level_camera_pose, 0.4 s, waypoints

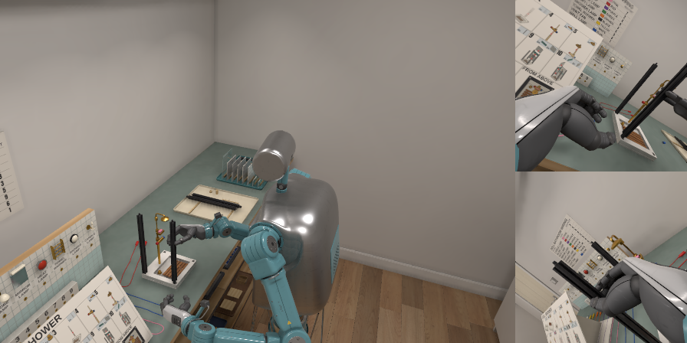R -262 898 1138, -41 -3 -91, -91 1 41, 9, tips 15 35 124, 20 59 125, 3 60 125. L -222 1014 972, -4 26 96, 100 0 4, 31, tips 15 -23 125, 21 -70 125, 4 -70 125. Base. Camera 1125, 3 46 89, 100 -6 0
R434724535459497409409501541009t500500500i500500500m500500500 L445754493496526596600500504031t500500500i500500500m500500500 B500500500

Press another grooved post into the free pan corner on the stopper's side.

R435724535459497409409501541000t503521492i499485494m501494498
